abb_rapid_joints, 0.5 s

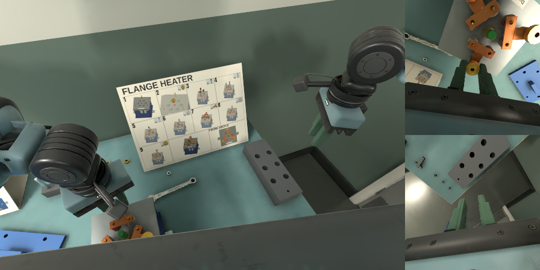R joints 118 68 -103 122 95 -88 -20, 379 -322 252, 0 -1 -100, 96 -29 0, 23. L joints 118 42 -118 136 84 -69 -59, 300 168 171, 0 0 -100, -48 88 0, 23. Torso joints 495. Base. Head -7 50. Camera 120 -10 614, 63 -8 -77, -12 -99 0
T_ROB_R: MoveAbsJ [118.0,67.9,-103.0,122.4,94.8,-88.1,-19.6], vmax, fine, tool0;
T_ROB_R: g_MoveTo 22.7;
T_ROB_L: MoveAbsJ [117.6,42.4,-118.4,136.2,84.2,-69.4,-59.5], vmax, fine, tool0;
T_ROB_L: g_MoveTo 23.1;
Set_torso [494.6];
Set_base [0.0,0.0,0.0];
Set_head [-7.0,50.3];

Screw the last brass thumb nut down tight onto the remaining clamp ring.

T_ROB_R: MoveAbsJ [118.0,67.8,-103.0,122.3,94.7,-88.1,-19.6], vmax, fine, tool0;
T_ROB_L: MoveAbsJ [119.5,41.5,-120.6,135.9,84.9,-67.8,-123.3], vmax, fine, tool0;
T_ROB_L: g_MoveTo 0.1;
Set_base [0.0,0.1,0.0];
